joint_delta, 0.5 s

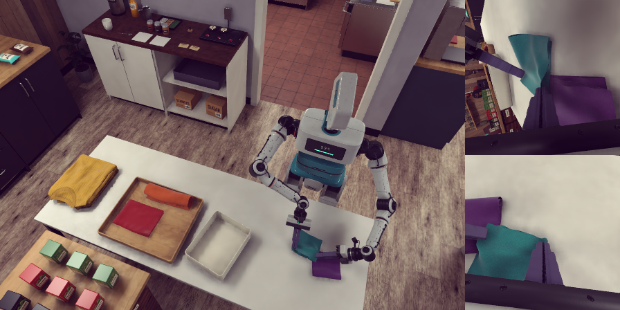R joints 78 14 -113 96 34 -63 103, 529 4 20, 59 11 -80, 7 -99 -9, 3. L joints 30 32 -30 67 99 -68 -173, 537 138 21, 16 -83 -53, -10 52 -85, 2. Torso joints 400. Base. Camera 1354 -13 1721, -59 -25 -77, -39 92 -1

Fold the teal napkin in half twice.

R500500500500501500500504 L502503500510498499512515 B500500500
